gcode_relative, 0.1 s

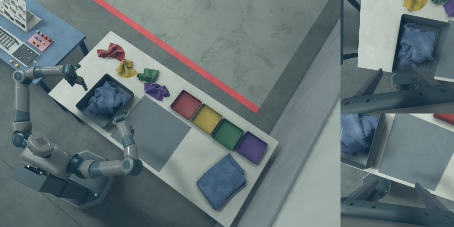R 445 -341 1082, 0 0 -100, 0 -100 0, 128. L 600 136 1108, 0 0 -100, 12 -99 0, 105. Base. Camera 57 -792 2976, 33 10 -94, 42 -91 5

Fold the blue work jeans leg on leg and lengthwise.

T2 G91 G1 X4.1 Y-11.3 Z-11.4 A0.1 B0.1 C3.5 S98.7
